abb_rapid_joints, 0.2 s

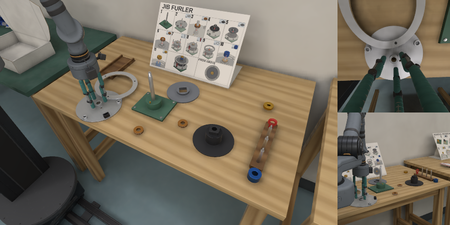R joints -25 -28 49 118 -4 15 100, 398 327 33, 0 0 -100, 77 64 0, 48. Torso joints 811. Base. Camera 1045 -99 631, -40 59 -70, 86 51 -6
MoveAbsJ [-25.2,-28.1,49.3,118.0,-4.2,14.9,99.9], vmax, fine, tool0;
g_MoveTo 47.8;
Set_torso [810.5];
Set_base [0.0,0.0,0.0];

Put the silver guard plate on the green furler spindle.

MoveAbsJ [-25.1,-28.2,51.1,117.9,-3.7,12.4,100.7], vmax, fine, tool0;
